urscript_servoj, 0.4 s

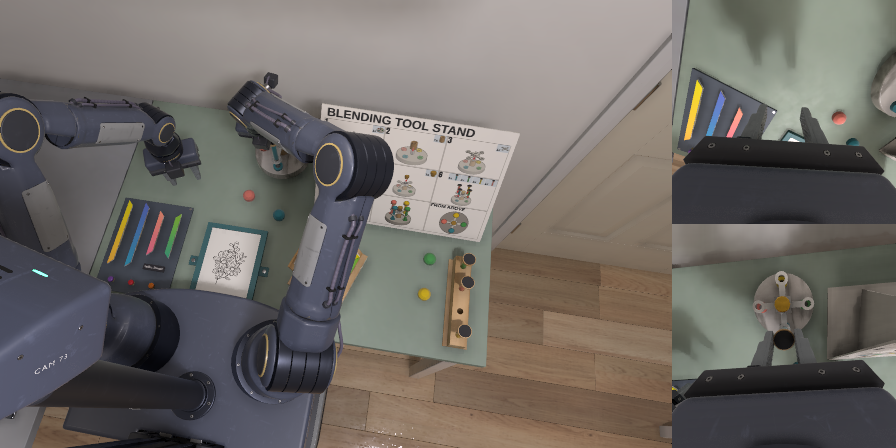R joints -7 49 24 89 -56 54 59, 547 -33 153, 26 0 -97, 0 -100 0, 28. L joints -16 38 -13 107 -19 38 47, 445 166 94, 0 0 -100, 44 -90 0, 48. Torso joints 541. Base. Camera -9 -276 1105, 36 6 -93, 17 -99 0
servoj([-0.1284, 0.8474, 0.4270, 1.5510, -0.9838, 0.9401, 1.0217]) # right
rq_move(189) # right
servoj([-0.2872, 0.6693, -0.2316, 1.8760, -0.3350, 0.6695, 0.8227]) # left
rq_move(145) # left
set_torso([0.541])
set_base([0.000, 0.000, 0.0000])

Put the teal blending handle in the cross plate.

servoj([-0.1293, 0.8711, 0.4064, 1.5621, -1.0059, 0.9051, 1.0436]) # right
rq_move(199) # right
set_base([0.000, 0.000, -0.0001])
